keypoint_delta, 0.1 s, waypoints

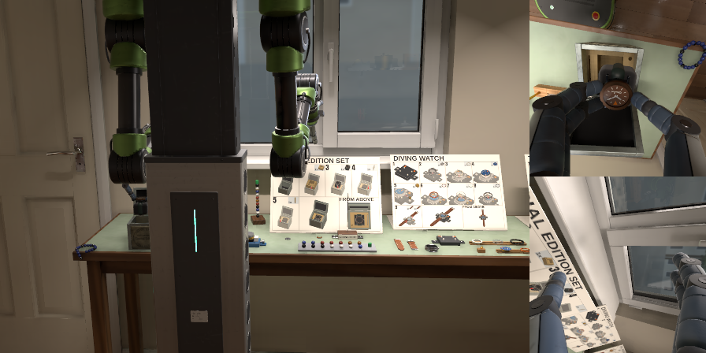R 190 245 2067, 26 36 90, 10 -93 35, 126, tips 0 -75 146, 12 74 147, -12 74 147. L -443 477 1880, -1 100 0, -100 -1 1, 33, tips 0 25 145, 12 -26 146, -12 -24 146. Base. Camera 656, 0 21 98, 100 2 0

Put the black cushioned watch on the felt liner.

R501499499499502500498502501i500500500m500500500 L520528495516501499489500501t500491497i500508498m500505499 B500501500
